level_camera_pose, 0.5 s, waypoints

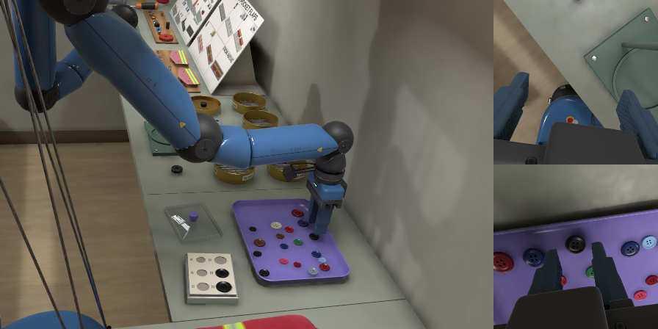R 265 825 1203, -1 100 0, 27 0 -96, 34. L -229 749 1670, 13 97 22, 85 0 -53, 94. Base. Camera 870, 6 50 87, 99 -12 0
R566706551499600500527500404034 L443687668513597522585500447094 B500500500

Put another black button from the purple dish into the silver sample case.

R567714551500600500524500403034 L443687667
